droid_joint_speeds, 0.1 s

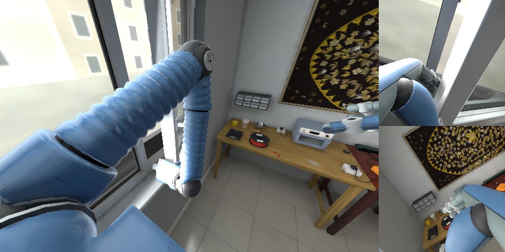R joints 152 64 51 143 52 47 -29, 580 -144 1477, 41 78 -47, 89 -46 2, 154, tips 26 -17 196, 37 167 198, 7 168 200, -22 168 194. L joints 118 -4 11 134 69 70 76, 509 420 1038, 69 25 -67, 34 -94 0, 147, tips 26 12 198, 42 -161 200, 11 -162 199, -18 -65 106. Torso joints 437. Camera 96 48 1627, 73 47 -49, 54 -84 0

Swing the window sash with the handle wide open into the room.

[0.00, 0.00, 0.00, 0.00, 0.00, 0.00, 0.00, 0.00, 0.000, 0.000, 0.000, 0.000, 0.000, 0.000, 0.000, 0.000, 0.000, 0.000, 0.000, 0.000, 0.00, -0.14, 0.24, -0.13, 0.27, 0.04, -0.16, 0.04, 0.000, 0.000, 0.000, 0.000, 0.000, 0.000, 0.000, 0.000, 0.000, 0.000, 0.000, 0.000, 0.000]
